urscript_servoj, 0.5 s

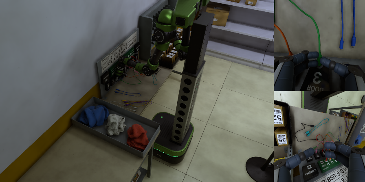R joints 39 -17 142 -1 -108 -137, 299 -322 314, 10 46 -88, -24 87 43, 22, tips 0 -20 129, 12 19 131, -12 19 131. L joints -18 12 71 -32 -85 -72, 541 116 75, 11 -17 -98, 11 98 -15, 2, tips 0 10 127, 12 -10 131, -12 -9 132. Torso joints 760. Base. Camera -433 1564 1490, 35 -66 -67, -88 -48 1
servoj([0.6752, -0.2915, 2.4863, -0.0121, -1.8775, -2.3995]) # right
rq_move(210) # right
set_thumb([0.000, -0.020, 0.129]) # right
set_index([0.012, 0.019, 0.131]) # right
set_middle([-0.012, 0.019, 0.131]) # right
servoj([-0.3094, 0.2078, 1.2449, -0.5577, -1.4772, -1.2567]) # left
rq_move(250) # left
set_thumb([0.000, 0.010, 0.127]) # left
set_index([0.012, -0.010, 0.131]) # left
set_middle([-0.012, -0.009, 0.132]) # left
set_torso([0.760])
set_base([0.000, 0.000, 0.0000])

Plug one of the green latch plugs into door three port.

servoj([0.6701, -0.2881, 2.4831, -0.0147, -1.8787, -2.3957]) # right
rq_move(209) # right
set_middle([-0.012, 0.019, 0.130]) # right
servoj([-0.3002, 0.2496, 1.1884, -0.5591, -1.4568, -1.2540]) # left
rq_move(255) # left
set_thumb([0.000, 0.001, 0.122]) # left
set_index([0.012, -0.001, 0.125]) # left
set_middle([-0.012, 0.002, 0.125]) # left
set_base([0.000, 0.000, -0.0001])
